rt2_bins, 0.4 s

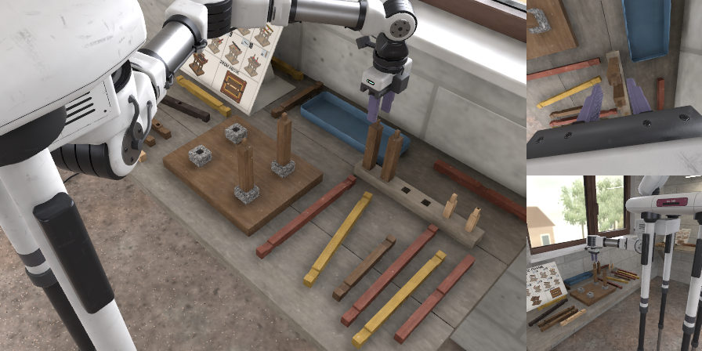R 842 -75 202, 0 0 -100, 100 1 0, 40. Base. Camera 35 -552 925, 48 51 -72, 72 -69 -1

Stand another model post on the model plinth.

0 129 129 83 128 128 128 162 128 128 128
